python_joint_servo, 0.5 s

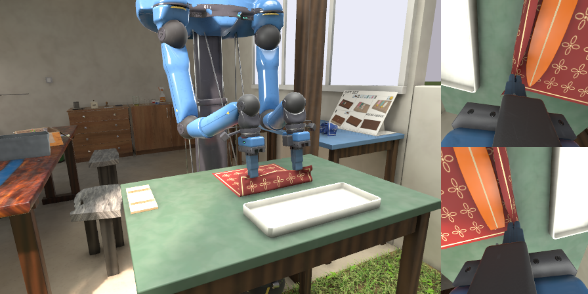R joints -23 5 110 -3 -108 -68, 453 -70 70, 13 0 -99, 99 0 13, 2. L joints -17 3 112 -3 -107 -74, 454 110 68, 14 0 -99, -99 1 -14, 2. Torso joints 686. Base. Camera 1209 -494 377, -90 37 -24, 39 92 -3
right.servo_j([-0.404, 0.089, 1.916, -0.057, -1.881, -1.187])
right.gripper.move(0.002)
left.servo_j([-0.301, 0.052, 1.953, -0.045, -1.875, -1.291])
left.gripper.move(0.002)
torso.move(0.686)
base.move(0.000, 0.000, 0.000)

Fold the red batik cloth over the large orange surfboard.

right.servo_j([-0.501, -0.108, 2.071, -0.094, -1.793, -1.099])
right.gripper.move(0.005)
left.servo_j([-0.370, -0.142, 2.103, -0.072, -1.777, -1.227])
